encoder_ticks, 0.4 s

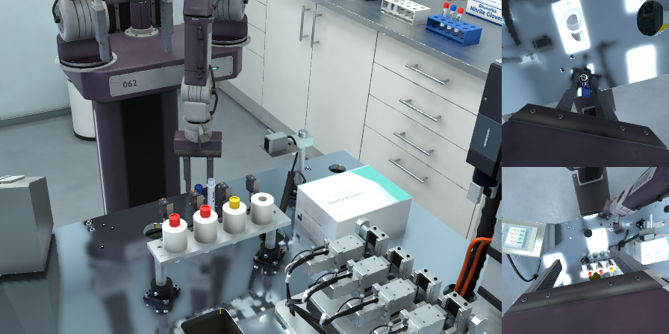R joints 0 15 74 0 90 0, 420 -185 437, 0 0 -100, 0 100 0, 110. L joints -38 57 117 0 6 9, 310 -9 16, 0 0 -100, -48 -88 0, 40. Torso joints 730. Camera 1456 -546 840, -73 44 -52, 49 87 3
2043,2223,2892,2048,3077,2053,110,1613,2697,3380,2053,2117,2154,40,730

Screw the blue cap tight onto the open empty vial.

2043,2224,2892,2048,3077,2053,110,1614,2703,3374,2053,2117,2153,0,730
